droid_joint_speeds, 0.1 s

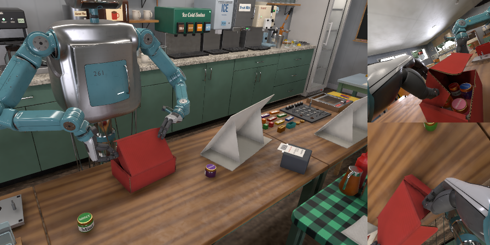R joints 23 46 -45 115 -119 70 -39, 371 -114 134, 10 90 -42, 0 -42 -91, 0, tips 14 46 122, 21 50 125, 5 48 124. L joints 7 44 -36 104 124 -25 -72, 388 103 149, 16 -68 -71, -58 52 -62, 40, tips 15 -20 125, 21 -75 126, 4 -74 125. Torso joints 398. Base. Camera 1191 -490 706, -67 60 -44, 66 75 4

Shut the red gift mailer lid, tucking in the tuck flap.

[-0.13, 0.00, -0.04, -0.03, -0.10, -0.13, -0.04, 1.00, 0.000, 0.000, 0.000, 0.000, 0.000, 0.000, 0.000, 0.000, 0.000, -0.54, -0.36, 0.53, -0.08, 0.09, -0.24, -0.93, 0.59, 0.000, 0.000, 0.000, 0.000, 0.000, 0.000, 0.000, 0.000, 0.000, 0.000, 0.000, 0.000, 0.00]
